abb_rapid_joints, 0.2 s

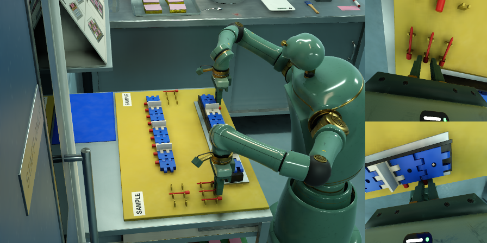R joints 131 33 -93 110 -106 112 35, 490 -113 61, 0 1 -100, 10 -100 -1, 10. L joints 134 66 -104 96 -122 121 -6, 544 404 34, -1 1 -100, 11 -99 -1, 22. Torso joints 134. Base. Camera 754 1571 1083, -6 -83 -56, -100 5 4
T_ROB_R: MoveAbsJ [131.5,33.2,-93.0,110.3,-106.3,112.0,34.9], vmax, fine, tool0;
T_ROB_R: g_MoveTo 10.5;
T_ROB_L: MoveAbsJ [133.7,66.3,-104.0,96.4,-121.5,120.6,-5.6], vmax, fine, tool0;
T_ROB_L: g_MoveTo 22.5;
Set_torso [134.0];
Set_base [0.0,0.0,0.0];

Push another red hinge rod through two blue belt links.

T_ROB_R: MoveAbsJ [131.4,33.0,-93.2,109.8,-106.4,111.9,34.6], vmax, fine, tool0;
T_ROB_R: g_MoveTo 0.0;
T_ROB_L: MoveAbsJ [133.7,66.3,-104.0,96.3,-121.5,120.6,-5.6], vmax, fine, tool0;
